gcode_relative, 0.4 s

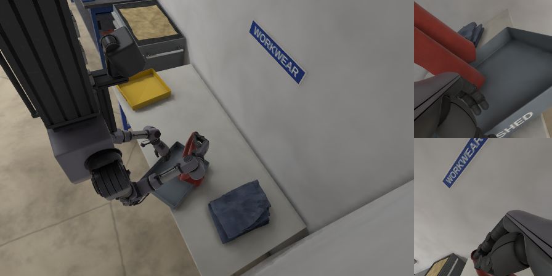R 519 -2 1280, -1 98 -17, 100 1 0, 0, tips 14 42 125, 21 50 126, 5 49 126, -11 47 122, -28 49 110. L 392 154 876, 0 0 -100, -45 89 0, 39, tips 15 -20 124, 23 -74 125, 5 -74 125, -13 -74 122, -34 -75 109. Base. Camera 24 -645 2415, 39 43 -81, 86 -49 16

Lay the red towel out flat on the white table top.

T2 G91 G1 X0.0 Y-0.2 Z-10.1 A0.0 B0.0 C0.0 S39.5
